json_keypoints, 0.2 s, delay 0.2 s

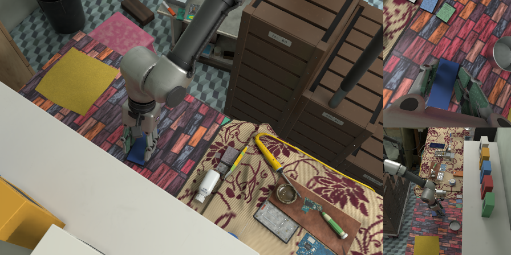R 399 728 27, -8 36 -93, 98 22 -1, 46. Camera 95 956 911, 23 -36 -91, -83 -55 1
{"arm": {"points": [409.4, 685.3, 138.2, 366.9, 721.2, 26.9, 431.7, 735.6, 26.5]}}

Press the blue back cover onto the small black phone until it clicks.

{"arm": {"points": [409.3, 684.7, 137.1, 371.2, 721.7, 25.9, 426.5, 734.0, 25.5]}}
